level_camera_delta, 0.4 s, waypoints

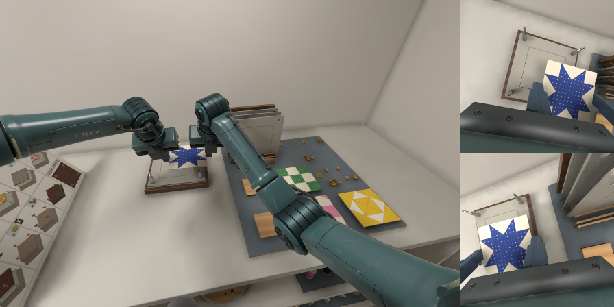R -67 391 509, -13 90 41, 99 7 14, 0. L -197 392 486, -1 91 42, 98 -7 17, 0. Base. Head -12 38. Camera 494, 0 61 79, 100 0 0

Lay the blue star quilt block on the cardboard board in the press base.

R478498509500499502500 L492499512501501498500 B500500500 E500500
